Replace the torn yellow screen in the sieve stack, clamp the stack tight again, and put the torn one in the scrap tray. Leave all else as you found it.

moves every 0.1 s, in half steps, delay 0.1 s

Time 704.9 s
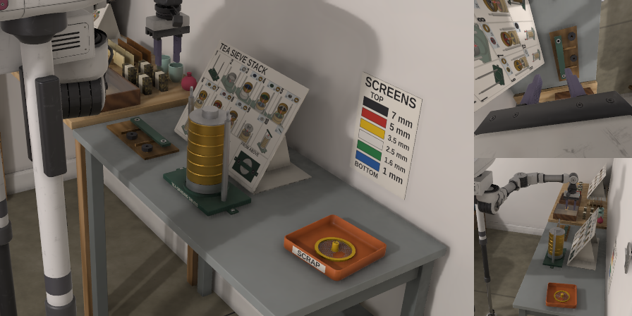C528 R457691730500600500418500443046e399637663

R471592515500502500500
R473592513
R473592513
R474592512
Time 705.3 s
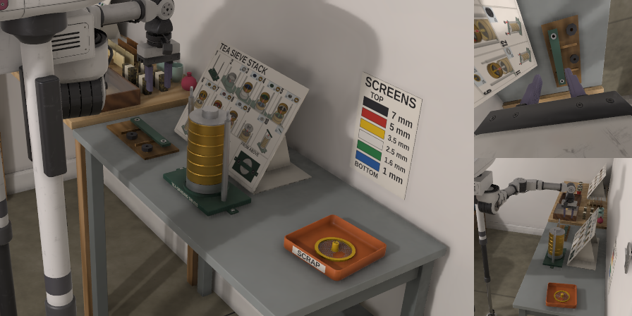C528 R451712733500600500417500444046e396647663

R475592513500502500500
R479588510
R486580507
R492560505502500501500
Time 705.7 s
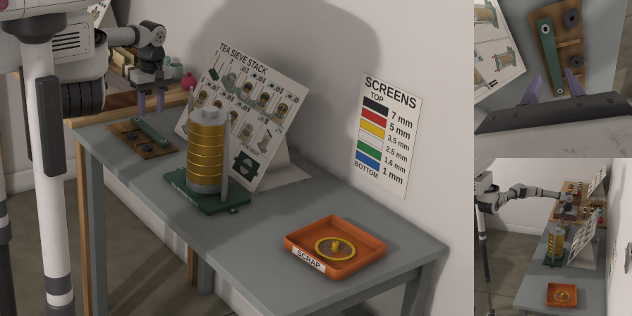C528 R445732735500600499417500444046e397658662

R497540501
R500518500
R500506500
R500500500
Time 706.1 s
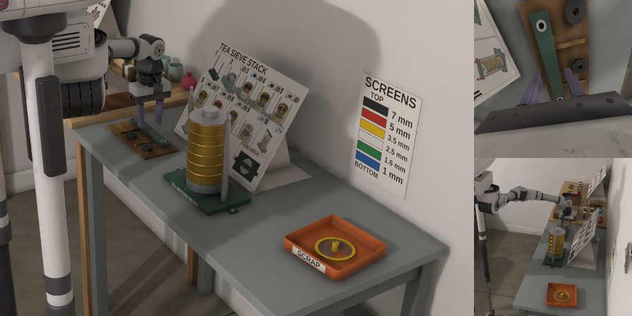C528 R445739736500600500417500444046e398662662

hold
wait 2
R500514500
R500528500
R501528498
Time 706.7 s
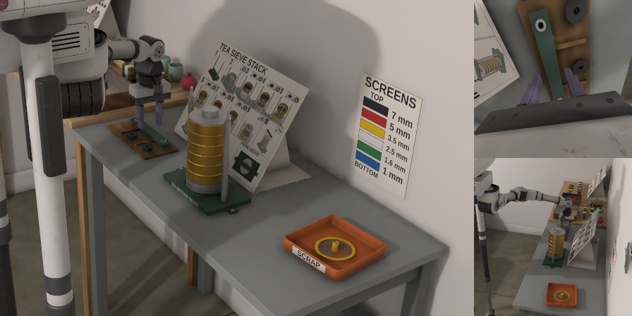C528 R445741736500600500417500444046e398663662

R500520500
hold
hold
R500500500500500500471
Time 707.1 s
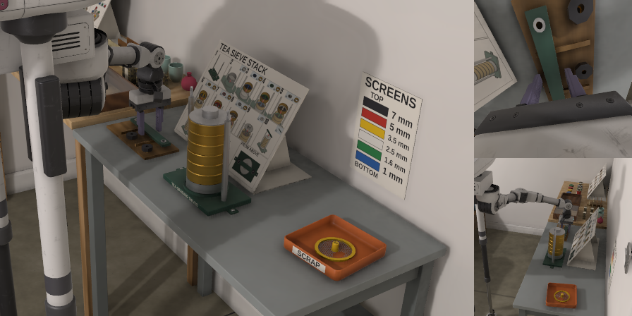C528 R445745736500600500417500444046e399665662

hold
hold
hold
hold
hold
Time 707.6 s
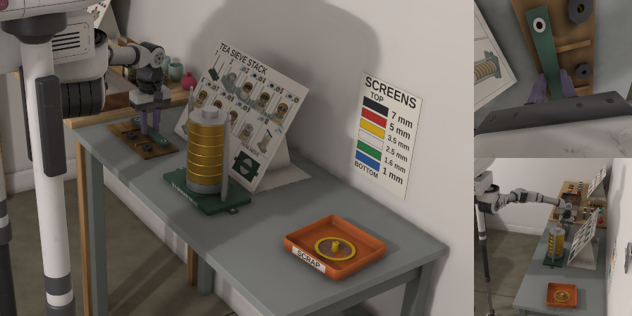C528 R445745736500600500417500444027e399665662

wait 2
R500488500
R500474500
R499460502
R500450500
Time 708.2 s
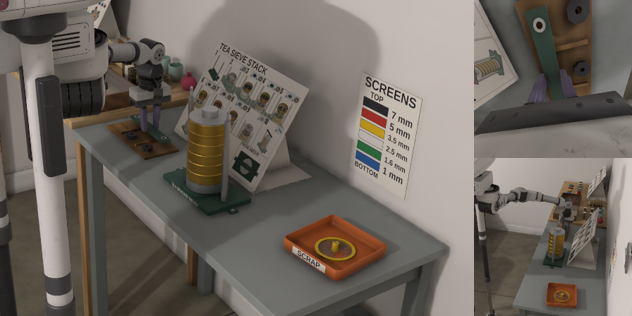C528 R445741736500600500417500444027e398664662

R500438500
R500430500
R502424501
R500420500
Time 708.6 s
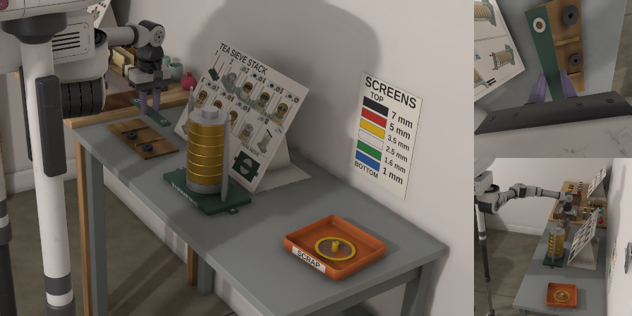C528 R445727736500600500417500445027e396657662

R501420498
R503420495
R508422488
R512422481
